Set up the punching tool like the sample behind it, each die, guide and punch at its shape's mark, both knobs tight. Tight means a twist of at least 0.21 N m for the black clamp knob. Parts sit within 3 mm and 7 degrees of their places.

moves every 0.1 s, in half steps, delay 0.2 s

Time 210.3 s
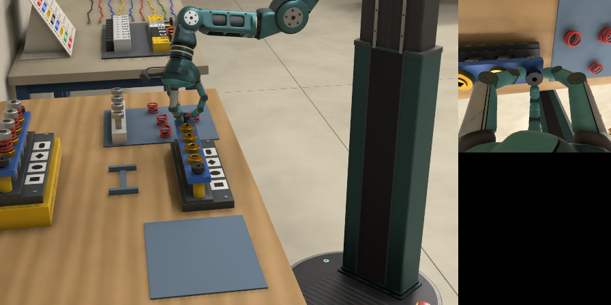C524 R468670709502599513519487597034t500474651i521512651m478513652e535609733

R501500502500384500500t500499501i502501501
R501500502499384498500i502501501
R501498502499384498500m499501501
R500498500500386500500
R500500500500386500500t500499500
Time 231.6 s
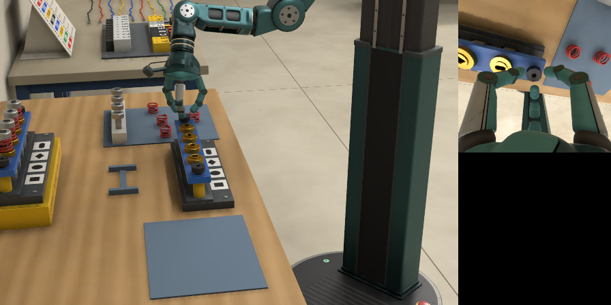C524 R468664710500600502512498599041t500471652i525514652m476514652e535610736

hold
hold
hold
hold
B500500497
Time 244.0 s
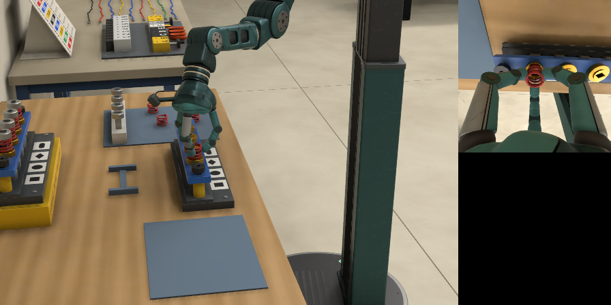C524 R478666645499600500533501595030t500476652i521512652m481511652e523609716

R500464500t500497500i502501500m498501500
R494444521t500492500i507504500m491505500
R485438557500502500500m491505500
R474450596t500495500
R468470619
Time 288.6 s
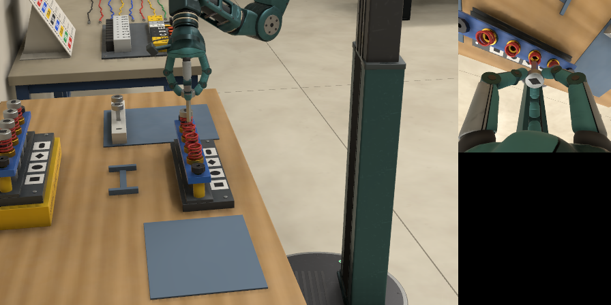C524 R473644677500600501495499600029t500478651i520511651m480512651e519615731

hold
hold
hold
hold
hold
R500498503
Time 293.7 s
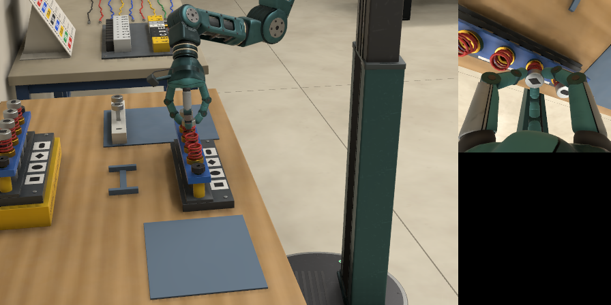C524 R473662678501600500495500600031t500476652i520512652m479512652e522618735

R500466500t500497500i502501500
R490448516500506500500t500491500i507504500m493504500
R469440544501514502500i507504500m493504500
R450450574501522502500
R437470596500526500500i503502501
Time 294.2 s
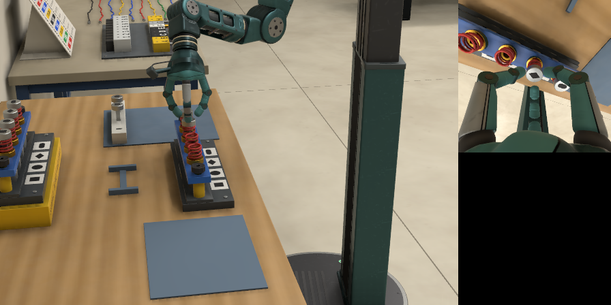C524 R471655680501600499498501600043t500469652i525515652m474515652e521617735

R430488606500530500500t500499501
R426496610501534502500
R427500609501536502500t500499500m499501500
R427500609503538500500
R429500608503538500500
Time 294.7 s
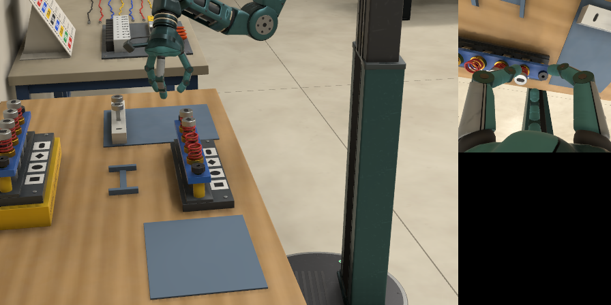C524 R454649705500600499523501597052t500465653i530517653m471517652e515617745

R426500607501538502500
R426500607501538502500
R427500609501538502500
R427500609501536502500
R427502609501532502500
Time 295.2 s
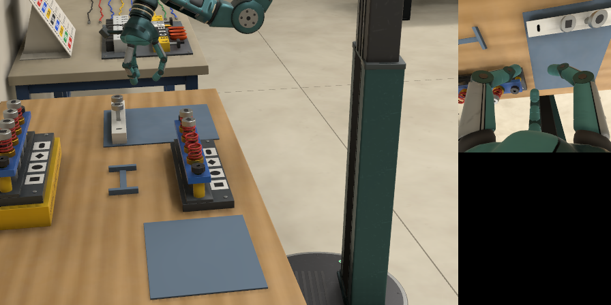C524 R436649732500600500554500584053t500465652i530517653m470518652e506613754

R430510606501528502500
R431524604501526502500
R445550581501518502500
R468578546501510502500
R490588516
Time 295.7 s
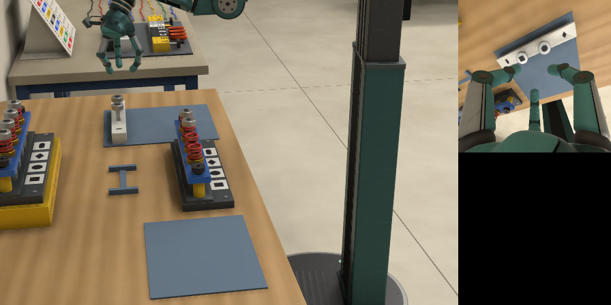C524 R419652757500600500573500568053t500465652i530517653m470518652e497606763

R498572501
R502546496
R502524496
R500510497
R500504500
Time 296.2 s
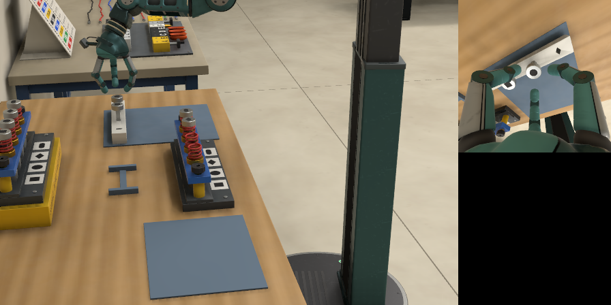C524 R415669763500600500576500565053t500465652i530517653m470518652e493602766

R500502500
hold
hold
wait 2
R502500499
hold
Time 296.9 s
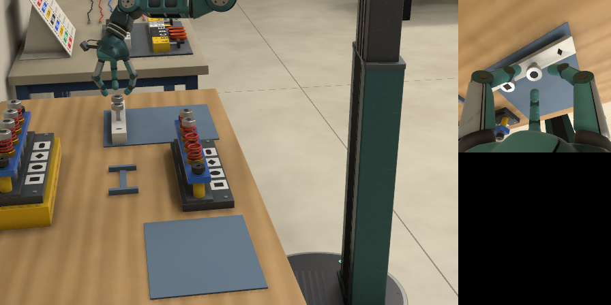C524 R415670763500600501576500565053t500465652i530517653m470518652e494602765

hold
R499500498
hold
R500502500t500502500i497498500m502499500
R502512499499498498500t500504500i495497500m504498500
R505524496t500504500
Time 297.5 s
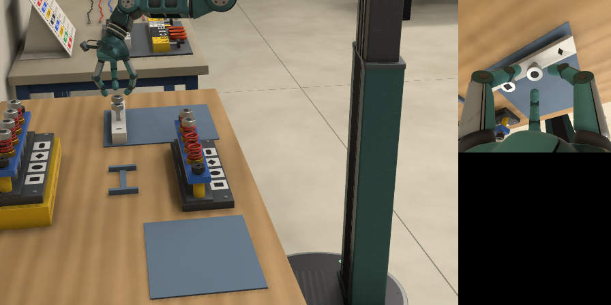C524 R415670763500600501576500565052t500465652i529517653m470517652e494603765

R503528497t500504500i495497500m503498500
R502528499t500504500i497498500m503498500
R498516501t500504500m503498500
Rt500501500i498499499m501499500
Rt500504499i493496498m505497499
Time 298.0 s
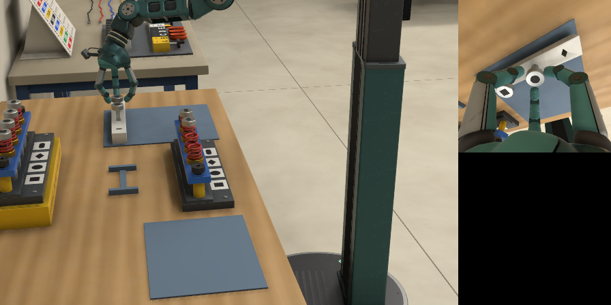C524 R416676762500600500575500566039t500472652i523513653m475514652e492601766

Rt500501500i499499500m500500501
Rt500504499i495497498m505497498
Rt500499501i502501501m499500501
Rt500503501m503498501
Rt500501500i498499500m502499500
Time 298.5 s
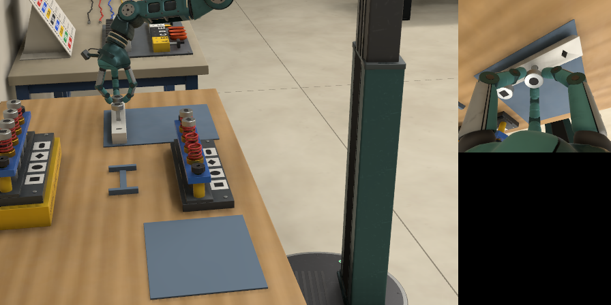C524 R416676763500600500575500566032t500475652i520511652m478513652e492601766

Rt500507497i491495496m509495496
Rt500509496i487492494m511493494
R500486500t500507497i490494496m508495496
R500462500t500506498
R500428500
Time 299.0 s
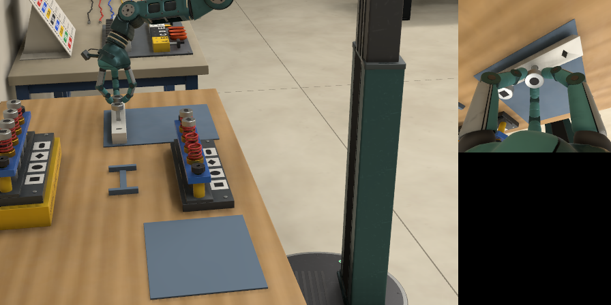C524 R416676762500600500575500566029t500477652i519511652m480512652e492601766

R500396500
R502376499t500507497i490494495m509494496
R500366500t500508497i488493494m511494495
R510374484500498500500t500509496i487492493m512493494
R523390457500494500500i487492494
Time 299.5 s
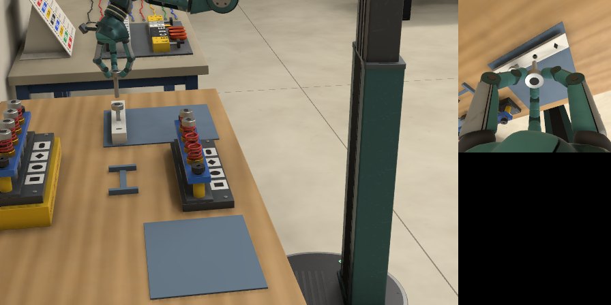C524 R416650762500600500575500566029t500477652i519511652m480512652e494603765

R545426423500490497500
R558460398500486497500
R568486385500484497500
R569496381499484498500
R569498381499484498500
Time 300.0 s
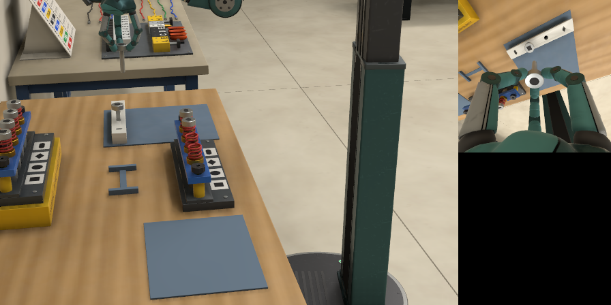C524 R427634743500600500569500572029t500477651i519511652m480512652e498607757

R569500384499482498500
R569500384500482500500
R569500384500480500500
R568498382499480498500
R569498384499482498500
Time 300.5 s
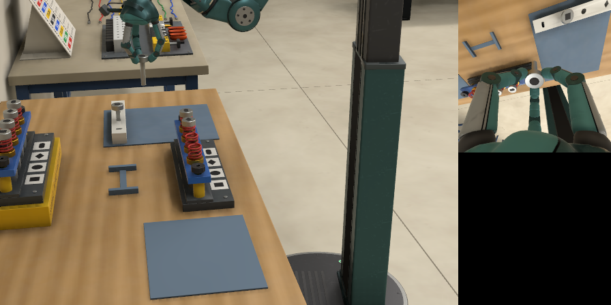C524 R445634713499600500557500582029t500477651i519511652m480512652e508612744

R568498385499484498500
R569500384499484498500
R566500383500484500500
R568500382500484500500
R566510389497486500500i486492493m511492495
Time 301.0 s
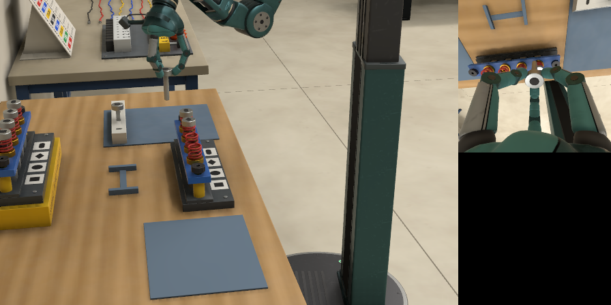C524 R462634683500600501544500590029t500477651i519511652m480512652e515613731

R561524399497490500500
R544538428500494500500
R524544461
R507538489
R500522500497500500500t500508497m511492495
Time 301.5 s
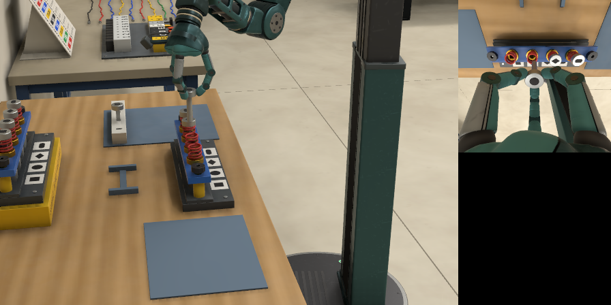C524 R475641661500600501536499593029t500477651i519511652m480512652e521612722

R498510501m511492495
Rm511492495
Rm511492495
Rm511492495
Rm511492495
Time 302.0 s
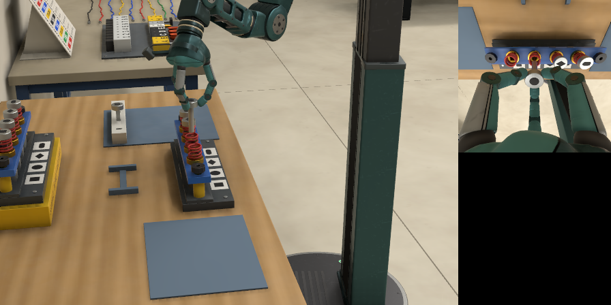C524 R475644661500600500536500593029t500477652i519511652m480512652e522613723

Rm511492495
Rm511492495
Rm511492495
R500500500m511492495
R498502501m511492495
R497502503499500498500m511492495
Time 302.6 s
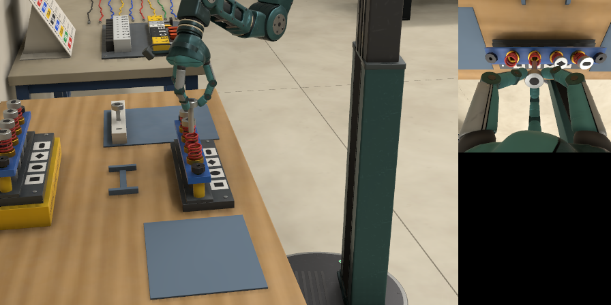C524 R475644661500600500536500593029t500477652i519511652m480512652e522613723

R498506501m511492495
R498508501m511492495
R501510502m511492495
R501510502m510491495
R500510500m510491495
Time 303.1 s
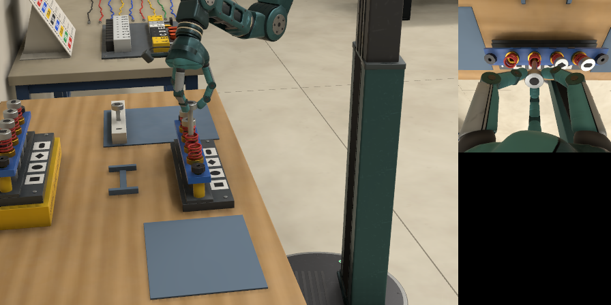C524 R475646662501600499536500593029t500477652i519511652m480512652e522613724

R500510500m510491495
R500510500m510491495
R501512502m510491495
R500510500m510491495
R500510500m510491495
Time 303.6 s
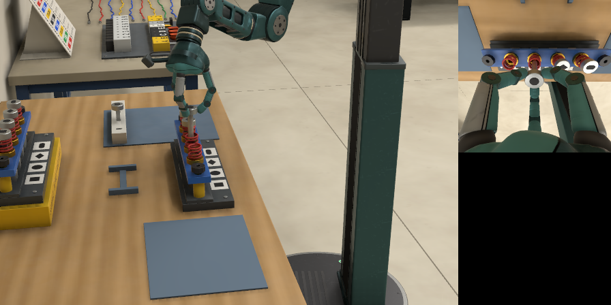C524 R475649661501600499536500593029t500477652i519511652m480512652e522614725

R500510500m510491495
R501512502m510491495
R501510502m510491495
R500510500m510491495
R500510500m510491495
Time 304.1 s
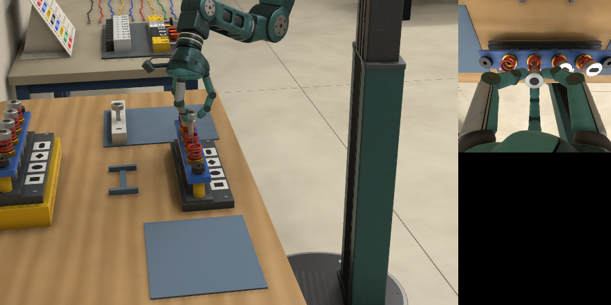C524 R475652662501600499536500593029t500477652i519511652m480512652e523614725

R500510500m510491495
R500510500m510491495
R500510500m510491495
R500510500m510491495
R500510500m510491495
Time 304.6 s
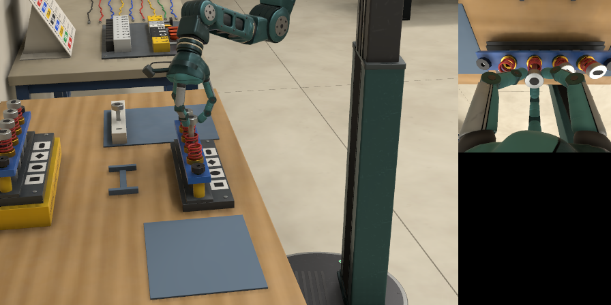C524 R475655661501600499536500593029t500477652i519511652m480512652e523615726

R500510500m510491495
R500510500m510491495
R501510502m510491495
R500510503m510491495
R498512501m510491495
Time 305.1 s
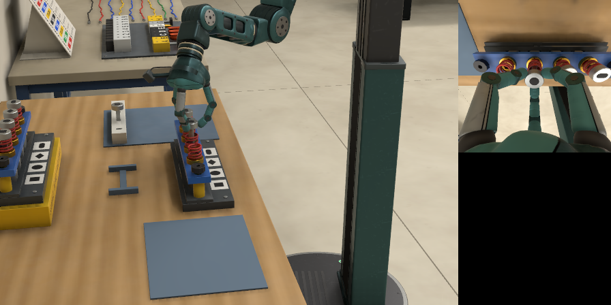C524 R475658661501600499536500593029t500477652i519511652m480512652e524615726

R500510500m510490495
R500510500m510490495
R500510500m510490495
R500512500m510490495
R500510500m510490495
